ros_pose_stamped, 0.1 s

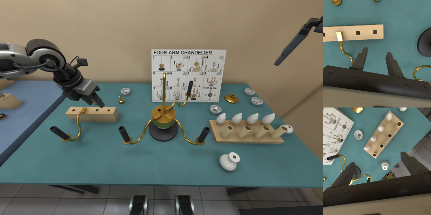R 364 -352 356, 20 -8 -98, -64 -77 -7, 110. L 443 271 168, 21 -6 -98, -28 -96 0, 45. Base. Head 0 46. Camera 121 0 474, 70 0 -72, 0 -100 0
right_pose: {position: {x: 0.3638, y: -0.3516, z: 0.3561}, orientation: {x: 0.933, y: -0.342, z: 0.109, w: 0.003}}
right_gripper: {position: 0.1100}
left_pose: {position: {x: 0.4434, y: 0.2706, z: 0.1676}, orientation: {x: 0.984, y: -0.140, z: 0.108, w: 0.014}}
left_gripper: {position: 0.0454}
base: {forward: 0.0000, left: 0.0000, turn_left: 0.000}
head: {pan: -0.001, tilt: 0.800}

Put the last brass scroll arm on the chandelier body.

left_pose: {position: {x: 0.4595, y: 0.3227, z: 0.1571}, orientation: {x: 0.990, y: -0.080, z: 0.113, w: 0.007}}
base: {forward: -0.0001, left: 0.0000, turn_left: 0.000}
head: {pan: 0.001, tilt: 0.797}
